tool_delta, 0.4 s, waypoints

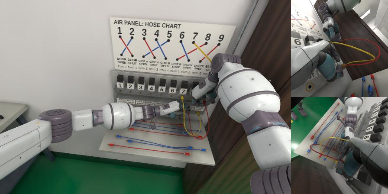R 345 472 539, 50 86 11, -85 47 21, 0, tips 24 45 133, 27 72 135, 9 56 78. L 276 582 574, 87 49 11, -48 87 -7, 3, tips 24 -41 133, 26 -75 136, 9 -55 92. Base. Camera 708, 3 63 78, 100 -4 0

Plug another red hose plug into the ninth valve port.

R477502533502507500501t501507497i502492495m500500501 L514532431500501500499t500500500i500500500m500500500 B500500500
